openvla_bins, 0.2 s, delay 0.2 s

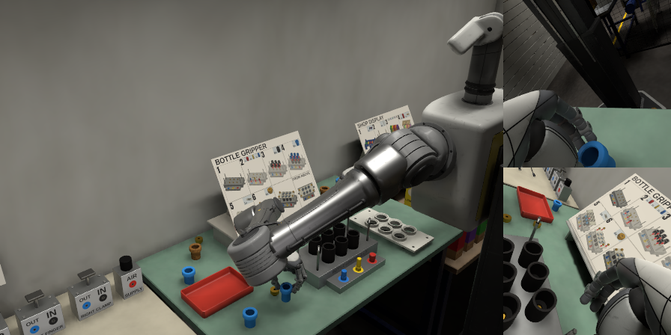R 354 118 1728, 1 91 42, -99 -3 10, 54, tips 13 16 134, 26 86 136, 7 86 136, -11 44 71. L 103 353 1436, 1 90 43, -100 -3 8, 32, tips 15 -26 134, 26 -74 136, 7 -74 135, -11 -45 65. Base. Camera 1016, -1 -91 -42

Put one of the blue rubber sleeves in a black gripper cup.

130 122 163 128 128 128 132 128 128 128 128 128 128 128 128 128 128 128 128 154 105 137 128 130 130 39 128 128 128 128 128 128 128 128 128 128 128 128 128 128 128
